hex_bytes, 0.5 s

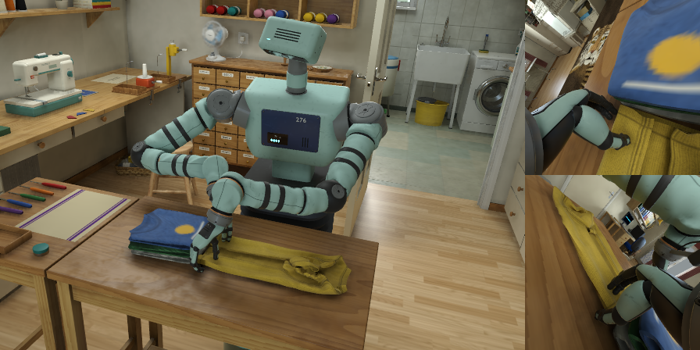R -70 671 1104, 5 98 -20, 22 -21 -95, 38, tips 12 14 105, 18 65 106, 3 64 105. L -107 672 971, 15 98 13, 72 -20 67, 38, tips 13 -13 105, 18 -64 105, 3 -64 105. Base. Camera 689, 2 40 92, 100 -5 0

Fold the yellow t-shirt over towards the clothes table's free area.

7F9816816800800800B297FB85780280078A8008007A680180B8238157F2816804B5A7FE7907FE7FF869800801860800800800800
